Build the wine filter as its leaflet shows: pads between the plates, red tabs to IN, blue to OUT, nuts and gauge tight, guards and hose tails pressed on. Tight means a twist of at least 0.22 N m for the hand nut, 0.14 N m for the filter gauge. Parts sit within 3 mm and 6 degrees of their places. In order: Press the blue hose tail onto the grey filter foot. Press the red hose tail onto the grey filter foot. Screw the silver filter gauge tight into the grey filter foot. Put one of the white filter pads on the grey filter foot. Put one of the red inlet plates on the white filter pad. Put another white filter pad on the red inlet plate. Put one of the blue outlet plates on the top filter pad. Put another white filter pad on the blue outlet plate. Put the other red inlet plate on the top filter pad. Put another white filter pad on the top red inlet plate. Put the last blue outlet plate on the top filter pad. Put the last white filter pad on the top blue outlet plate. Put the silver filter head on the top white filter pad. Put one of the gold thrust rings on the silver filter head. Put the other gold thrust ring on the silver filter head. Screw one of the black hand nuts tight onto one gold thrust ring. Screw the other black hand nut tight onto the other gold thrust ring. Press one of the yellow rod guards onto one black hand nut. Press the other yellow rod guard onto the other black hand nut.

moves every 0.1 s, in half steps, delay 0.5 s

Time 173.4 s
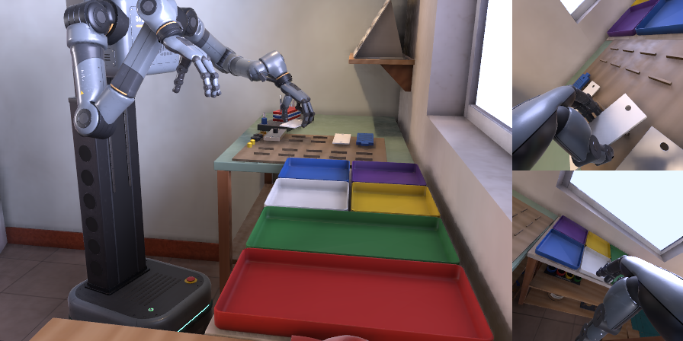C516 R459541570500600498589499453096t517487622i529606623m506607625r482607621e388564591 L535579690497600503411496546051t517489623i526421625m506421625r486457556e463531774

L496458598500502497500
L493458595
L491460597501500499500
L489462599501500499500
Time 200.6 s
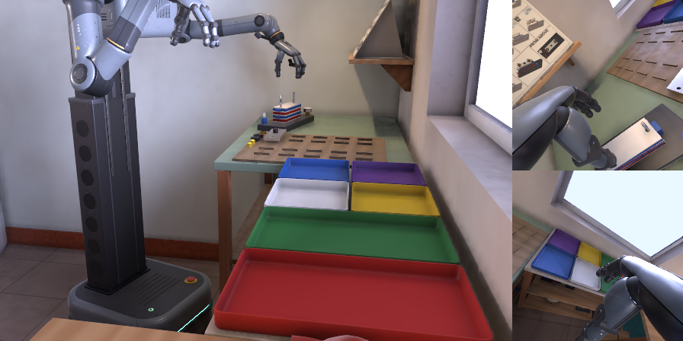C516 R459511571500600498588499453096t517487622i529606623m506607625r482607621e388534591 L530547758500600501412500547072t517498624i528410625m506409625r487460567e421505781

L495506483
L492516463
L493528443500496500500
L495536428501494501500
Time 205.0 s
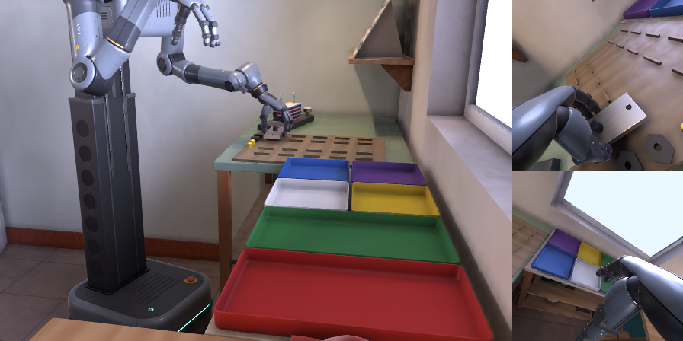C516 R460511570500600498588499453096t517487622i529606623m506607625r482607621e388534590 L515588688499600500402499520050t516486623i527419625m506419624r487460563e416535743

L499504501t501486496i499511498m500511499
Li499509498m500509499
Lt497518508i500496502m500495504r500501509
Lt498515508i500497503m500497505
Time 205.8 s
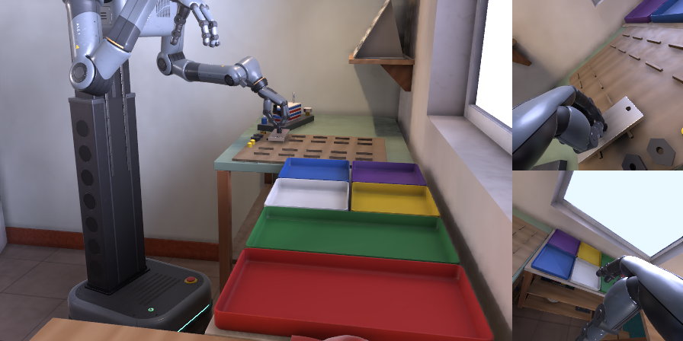C516 R459511570500600498588499453096t517487622i529606623m506607625r482607621e388534590 L515585688500600500402500520000t519454618i525441622m506442621r487460559e416535744

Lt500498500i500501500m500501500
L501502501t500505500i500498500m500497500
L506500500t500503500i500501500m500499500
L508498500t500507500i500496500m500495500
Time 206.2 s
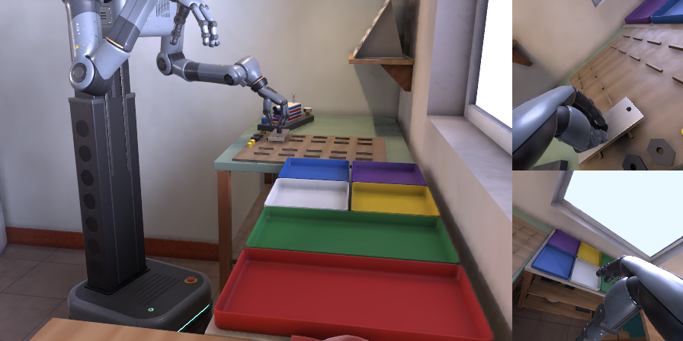C516 R459511570500600498588499453096t517487622i529606623m506607625r482607621e388534590 L516584688500600500402500520005t517463624i525441625m506442625r487460566e416535744

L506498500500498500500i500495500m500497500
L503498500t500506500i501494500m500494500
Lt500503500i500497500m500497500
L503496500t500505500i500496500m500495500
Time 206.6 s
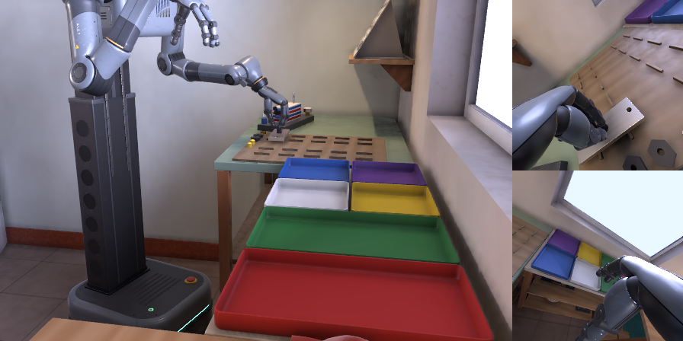C516 R459511570500600498588499453096t517487622i529606623m506607625r482607621e388534590 L516584688500600500402500520005t517464624i525442625m506442625r487460566e417535744

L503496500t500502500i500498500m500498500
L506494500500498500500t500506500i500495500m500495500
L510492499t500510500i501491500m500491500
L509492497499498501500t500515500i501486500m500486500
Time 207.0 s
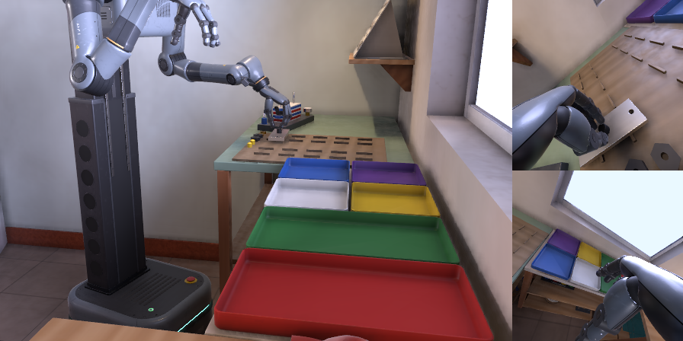C516 R459511570500600498588499453096t517487622i529606623m506607625r482607621e388534590 L517584688500600500402500519017t517469624i525436624m506437625r487460566e417535743

Lt500517500i502484500m500484500
Li501488500m500488500
hold
hold
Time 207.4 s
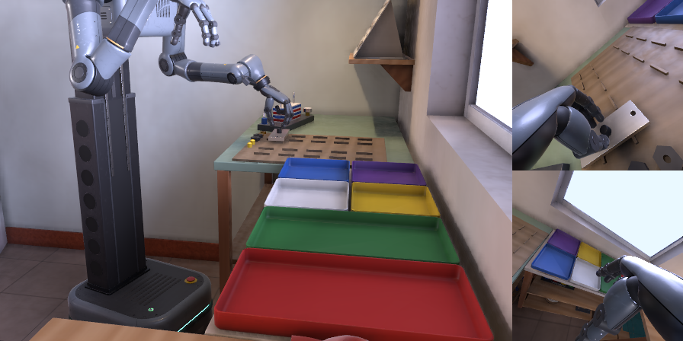C516 R459511570500600498589499453096t517487622i529606623m506607625r482607621e388534590 L518583688500600500402500518029t517476624i526430624m506430625r487460566e418536743

L500516500501500499500m500499500
L500532500
L500530500
L500520500
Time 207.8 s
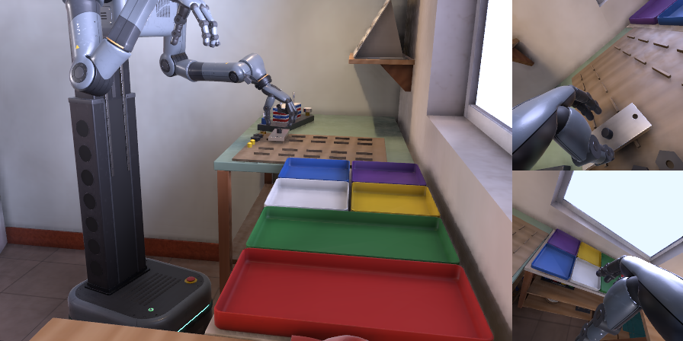C516 R459511570500600498588499453096t517487622i529606623m506607625r482607621e388534590 L519582688499600499402499518062t516492624i527414625m506414625r487460566e419536743

L501516499
L501518499
L500518500
L499514501t500498500i500503500m500503500
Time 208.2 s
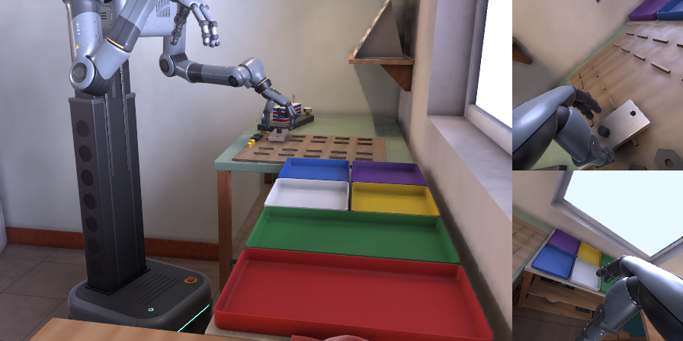C516 R459511570500600498588499453096t517487622i529606623m506607625r482607621e388534590 L519587688500600500402500518063t516493624i527413625m506413625r487460566e419536742

L499508501t500496500i499505500m500505500
L499506501i499505500m500505500
L500502500t500496500i500505500m500505500
Lt500496500i500501500m500501500
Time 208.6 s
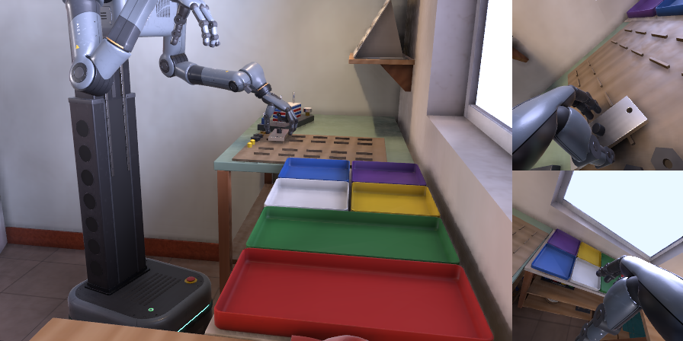C516 R459511570500600498588499453096t517487622i529606623m506607625r482607621e388534590 L519591688500600500402500518063t516493624i527413625m506413625r487460566e419536741

L500500500t500501500
L500498500t501489499i500505500m500506499r500500499
L500488500t502477497i499512499m500512498r500500497
L500476500t503468494i499516498m500516496
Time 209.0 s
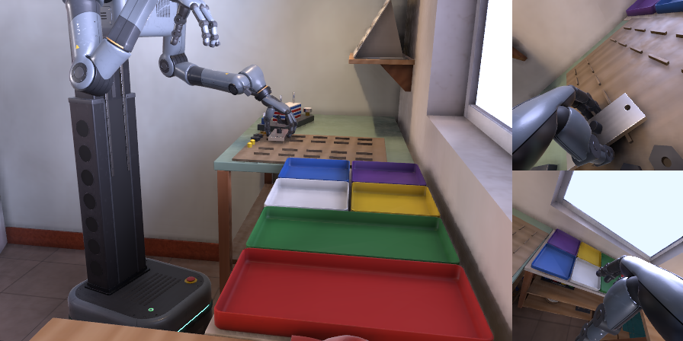C516 R459511570500600498588499453096t517487622i529606623m506607625r482607621e388534590 L519592688500600500402500518055t516489624i527418625m506418625r487460566e419536741

L500466500r500500497
L499464501t502468492i499518497m500517495r500500497
L499476501r500500497
Lr500500497
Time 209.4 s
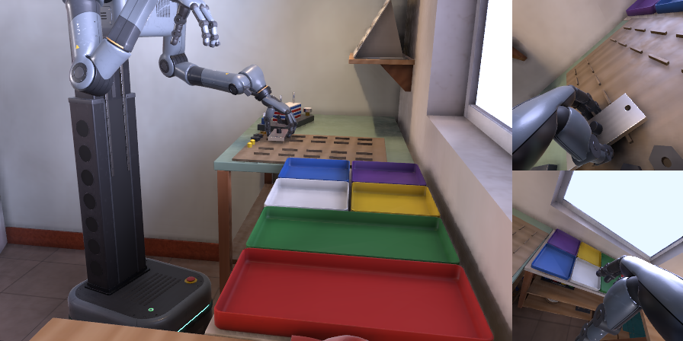C516 R459511570500600498588499453096t517487622i529606623m506607625r482607621e388534590 L519592688500600500402500518051t517487624i527420625m506420625r487460565e419536741

hold
Lt504468493r500499497
L501496501
L503482511
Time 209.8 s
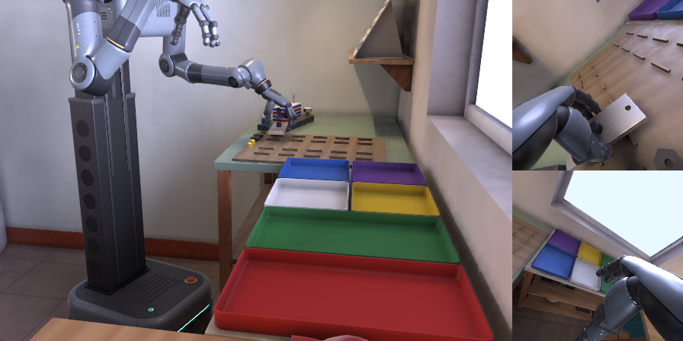C516 R459511570500600498588499453096t517487622i529606623m506607625r482607621e388534590 L519586688500600500402500518050t516487624i527420625m506420625r487460561e418536742

L505464526500502500500r500499499
L512452547500506500500e509482547
L518446566500510500500
L522446578499514501500
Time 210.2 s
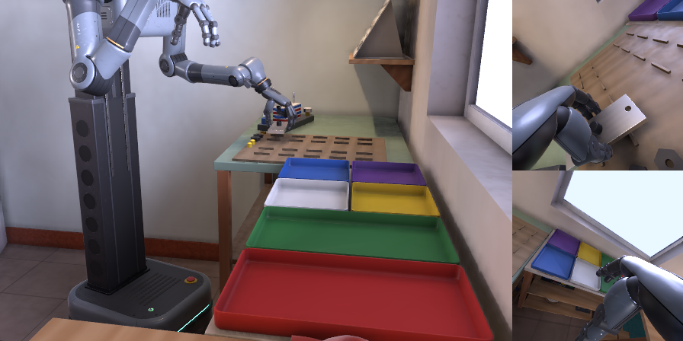C516 R460511570500600498588499453096t517487622i529606623m506607625r482607621e388534590 L519585688500600500402500518050t516487624i527421625m506420624r487459558e419536742

L523450583499516501500
L525450587499516501500
L526450588500514500500
L522454590500512500500
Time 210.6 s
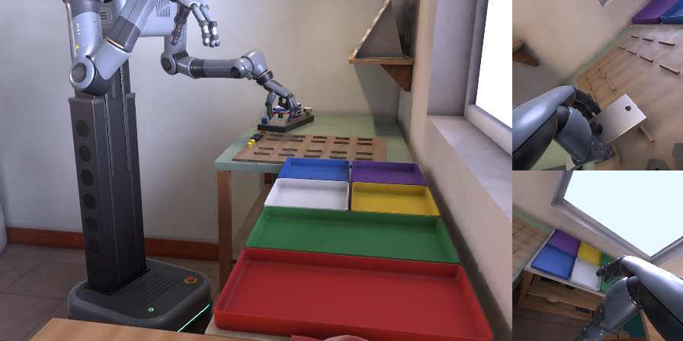C516 R459511570500600498588499453096t517487622i529606623m506607625r482607621e388534591 L521576697500600500402500522050t516487624i527421625m506420624r487458557e420533750

L519458592500512500500
L515464597500510500500
L510470601500510500500
L505480601500508500500
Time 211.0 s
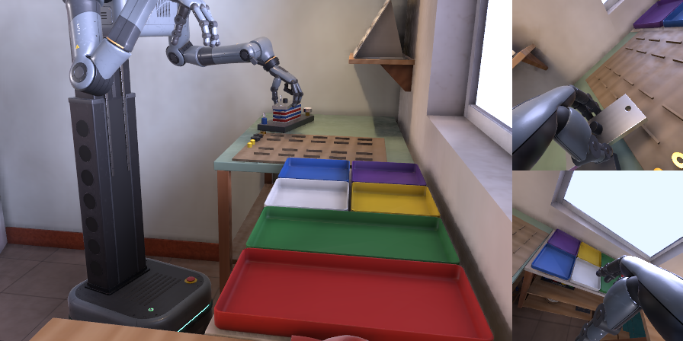C516 R460511570500600498589499453096t517487622i529606623m506607625r482607621e388534591 L527566716499600499406499533050t516487624i527421625m506420624r487458557e423524765

L501488593499506499500
L497496581500506500500
L497502566500504500500
L499510545500502500500
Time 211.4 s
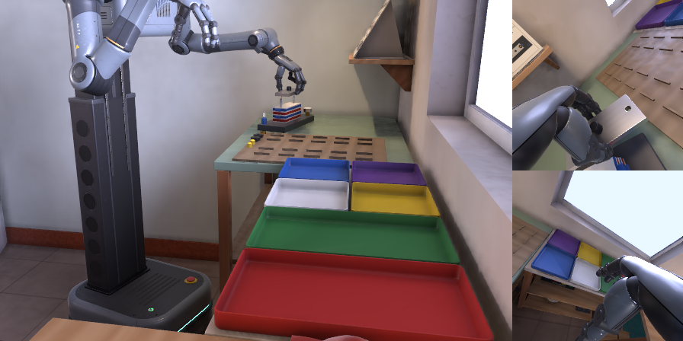C516 R460511570500600498589499453096t517487622i529606623m506607625r482607621e388534591 L530559736499600499409499541050t516487624i527421625m506420624r487458557e423513775

L501518527500502500500
L500516511
L500512503
L499506499
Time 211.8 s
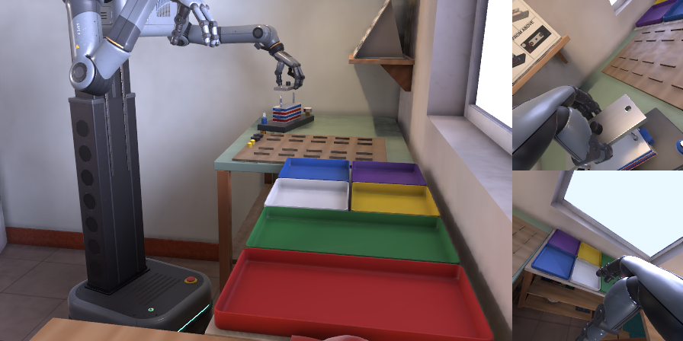C516 R459511571500600498589499453096t517487622i529606623m506607625r482607621e388534591 L530558754499600498411500545050t516487624i527421625m506420624r487458557e420507780

L499502499
L499500501
hold
hold
